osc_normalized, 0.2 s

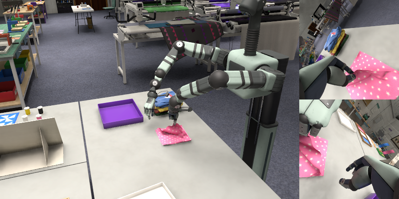R 589 -170 103, 0 0 -100, 70 71 0, 15, tips 13 20 104, 13 59 105, 6 37 62, -8 34 55. L 474 -60 90, 2 10 -99, 20 97 10, 0, tips 12 -35 103, 15 -42 104, 5 -38 52, -8 -36 47. Base. Camera 989 1164 893, -26 -86 -44, -95 30 -3

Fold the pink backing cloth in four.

[0.000, 0.000, 0.000, 0.000, 0.000, 0.000, 0.63, 0.000, 0.000, 0.000, 0.000, 0.000, 0.000, 0.000, 0.000, 0.000, 0.000, 0.000, 0.000, -0.065, -0.055, 0.001, 0.025, -0.012, -0.038, 1.00, 0.000, 0.000, 0.000, 0.000, 0.000, 0.000, 0.000, 0.000, 0.000, 0.000, 0.000, 0.000, 0.000, 0.000, 0.000]
